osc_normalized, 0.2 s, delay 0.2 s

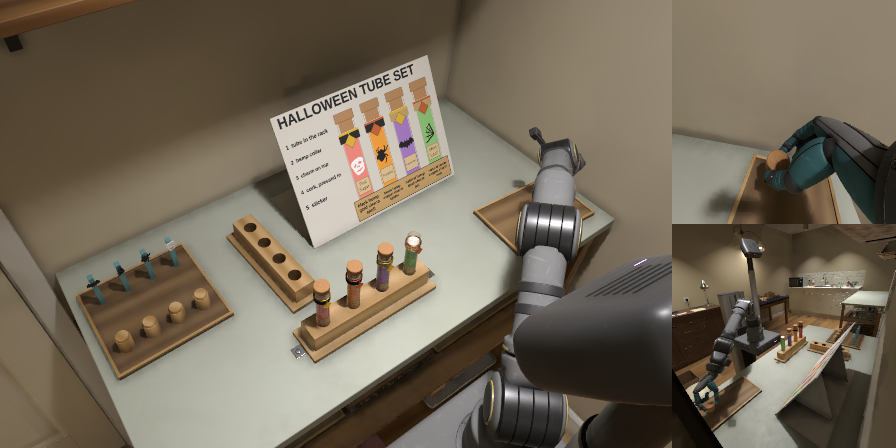R 427 -546 75, 47 -17 -87, -33 -94 0, 14, tips 13 20 104, 13 55 105, 5 37 59. Base. Camera -71 432 960, 55 -39 -74, -58 -82 0

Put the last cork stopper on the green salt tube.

[-0.014, 0.279, 0.089, 0.001, -0.007, 0.022, 1.00, 0.000, 0.000, 0.000, 0.000, 0.000, 0.000, 0.000, 0.000, 0.000, 0.000, 0.000, 0.000]
